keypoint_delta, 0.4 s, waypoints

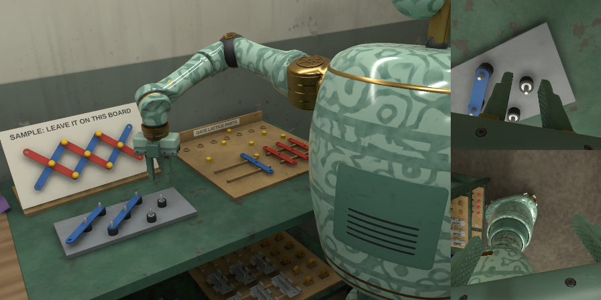R 705 296 908, 0 100 0, 82 0 -57, 110. L -188 544 1003, -1 100 0, 99 1 -13, 32. Base. Camera 628, -1 42 91, 100 3 0

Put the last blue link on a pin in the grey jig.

R500500500500500500500500500 L621500599501500524505501478 B500500500
